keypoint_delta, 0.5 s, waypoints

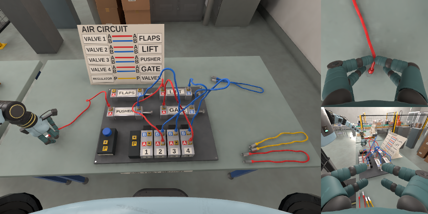R 460 295 247, -94 26 23, 23 0 97, 25, tips 19 -21 109, 19 21 109, -19 21 109, -19 -21 109. L -477 635 267, 8 100 6, 60 0 -80, 0, tips 19 7 110, 19 -9 110, -19 -28 131, -19 29 131. Base. Head 0 57. Camera 1478, 0 84 54, 100 0 0

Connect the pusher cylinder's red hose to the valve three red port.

R500500500499500496501500504t500500500i500501500m500501500r500499500 L502503501516501475481501521t500515499i500487498m500507478r500493478 B500500500 E499500
